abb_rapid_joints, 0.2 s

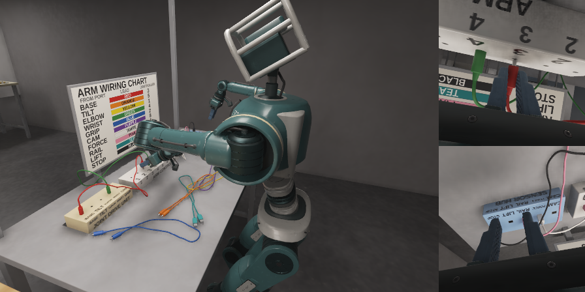R joints 63 88 -57 84 90 -76 -4, 446 -581 193, 34 0 -94, 0 100 0, 30. L joints 88 -7 -121 76 31 -69 113, 589 -76 79, 85 1 -53, -1 100 0, 13. Torso joints 405. Base. Camera -63 753 598, 30 -87 -39, -94 -33 3
T_ROB_R: MoveAbsJ [63.1,88.3,-57.0,84.1,90.3,-75.9,-4.5], vmax, fine, tool0;
T_ROB_R: g_MoveTo 29.9;
T_ROB_L: MoveAbsJ [88.0,-6.5,-120.9,76.3,31.4,-68.8,113.0], vmax, fine, tool0;
T_ROB_L: g_MoveTo 12.6;
Set_torso [404.6];
Set_base [0.0,0.0,0.0];

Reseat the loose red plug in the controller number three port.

T_ROB_R: MoveAbsJ [63.1,88.2,-56.9,84.1,90.2,-76.0,-4.5], vmax, fine, tool0;
T_ROB_L: MoveAbsJ [87.3,-6.8,-121.0,75.6,31.0,-68.5,113.1], vmax, fine, tool0;
T_ROB_L: g_MoveTo 0.0;
Set_base [0.0,-0.1,0.0];
